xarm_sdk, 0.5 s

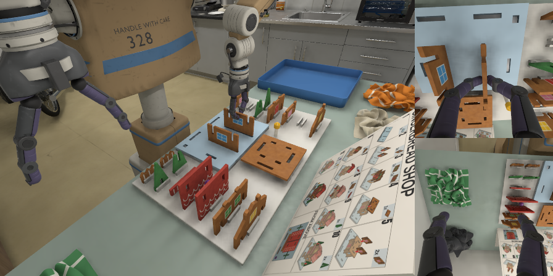R 333 -373 325, 0 0 -100, 0 100 0, 126, tips 0 -74 146, 0 74 147. L 301 128 102, 0 2 -100, 0 100 2, 2, tips 0 11 144, 0 -7 144. Base. Camera 654 -454 528, -52 60 -61, 78 62 -7
right.set_servo_cartesian([333.1, -372.5, 325.2, 179.9, -0.1, 180.0])
right.set_gripper_position(850)
right.move_thumb(0.0, -74.4, 146.1)
right.move_index(0.0, 73.6, 146.7)
left.set_servo_cartesian([301.0, 127.9, 102.2, 178.9, -0.1, 179.8])
left.set_gripper_position(10)
left.move_thumb(0.0, 10.7, 144.1)
left.move_index(0.0, -7.4, 143.9)
base.move(0.0, 0.0, 0.0)

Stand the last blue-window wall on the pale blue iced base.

right.set_servo_cartesian([333.1, -372.6, 325.1, 179.9, -0.1, 180.0])
left.set_servo_cartesian([299.8, 130.1, 99.7, 178.8, -0.1, 180.2])
left.set_gripper_position(0)
left.move_thumb(0.0, -7.3, 135.2)
left.move_index(0.0, 19.2, 127.8)
